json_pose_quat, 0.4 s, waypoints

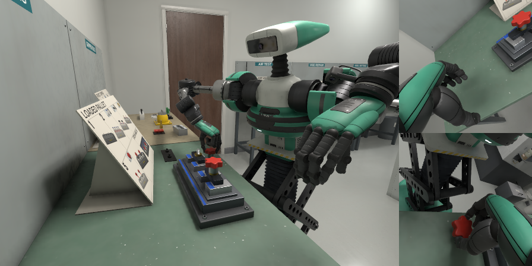R 292 -147 33, 0 -1 -100, -63 78 0, 20, tips 15 22 124, 15 70 125, 6 44 71, -10 40 64, -21 39 57. L 439 345 171, 0 0 -100, -94 35 0, 72, tips 15 -3 125, 21 -90 125, 4 -91 126, -13 -91 122, -28 -92 108. Base. Camera 825 486 335, -58 -77 -26, -80 60 0
{"right": {"position": [0.292, -0.147, 0.033], "rotation": [0.002, 0.332, -0.943, 0.003], "gripper": 0.020, "thumb": [0.015, 0.022, 0.124], "index": [0.015, 0.070, 0.125], "middle": [0.006, 0.044, 0.071], "ring": [-0.010, 0.040, 0.064], "little": [-0.021, 0.039, 0.057]}, "left": {"position": [0.439, 0.345, 0.171], "rotation": [0.001, -0.569, 0.822, -0.002], "gripper": 0.072, "thumb": [0.015, -0.003, 0.125], "index": [0.021, -0.090, 0.125], "middle": [0.004, -0.091, 0.126], "ring": [-0.013, -0.091, 0.122], "little": [-0.028, -0.092, 0.108]}, "base": [0.000, 0.000, 0.000]}

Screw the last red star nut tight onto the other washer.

{"right": {"position": [0.338, -0.113, 0.101], "rotation": [0.001, 0.329, -0.944, 0.003], "gripper": 0.005, "thumb": [0.016, 0.038, 0.121], "index": [0.017, 0.055, 0.121], "middle": [0.006, 0.044, 0.067], "ring": [-0.010, 0.040, 0.059], "little": [-0.020, 0.039, 0.055]}, "left": {"position": [0.440, 0.345, 0.171]}}
